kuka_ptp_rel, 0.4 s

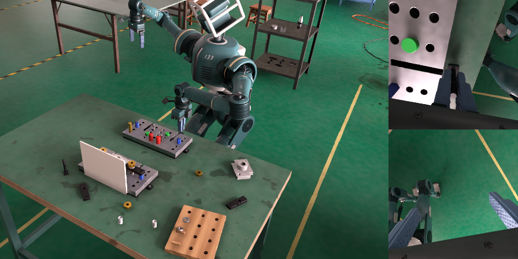R joints 40 101 -6 118 -64 116 -151, 269 -419 266, 0 0 -100, 0 -100 0, 110. L joints 94 51 -99 129 -92 84 13, 343 169 47, 0 0 -100, -91 -42 0, 9. Torso joints 324. Base. Camera 1142 1336 1003, -50 -66 -56, -82 57 5

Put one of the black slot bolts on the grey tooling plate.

L: PTP_REL {A1 0.17, A2 -0.16, A3 0.28, A4 -0.96, A5 0.46, A6 0.21, A7 -1.31}
L: GRIP(0.2)
